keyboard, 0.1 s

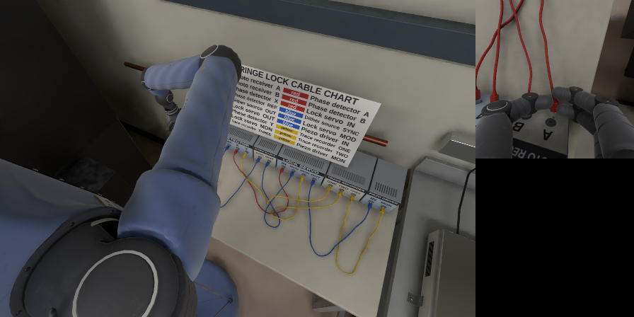R -315 967 767, 18 98 -8, -90 19 40, 1, tips 0 -14 158, 15 5 161, -15 14 160. Base. Camera 1001, -6 84 54, 100 7 0

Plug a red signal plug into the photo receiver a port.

> d1 i1 e1 l1 x1
